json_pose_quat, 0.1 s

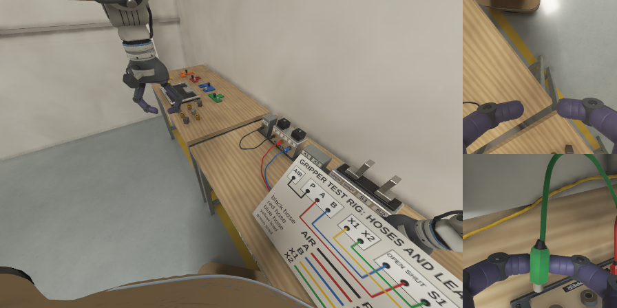R 304 -374 934, 24 24 -94, 85 41 32, 8, tips 0 -13 128, 0 12 129. L 461 271 1202, 0 0 -100, -12 99 0, 28, tips 0 23 130, 0 -22 131. Base. Camera 96 10 1454, 68 11 -73, 15 -99 0
{"right": {"position": [0.304, -0.374, 0.934], "rotation": [0.039, 0.517, 0.838, 0.169], "gripper": 0.008, "thumb": [0.000, -0.013, 0.128], "index": [0.000, 0.012, 0.129]}, "left": {"position": [0.461, 0.271, 1.202], "rotation": [0.001, -0.059, 0.998, -0.001], "gripper": 0.028, "thumb": [0.000, 0.023, 0.130], "index": [0.000, -0.022, 0.131]}, "base": [0.000, 0.000, 0.000]}

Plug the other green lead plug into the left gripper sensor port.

{"right": {"position": [0.342, -0.362, 0.927], "rotation": [0.064, 0.437, 0.886, 0.144], "gripper": 0.000, "thumb": [0.000, 0.004, 0.117], "index": [0.000, -0.015, 0.109]}}
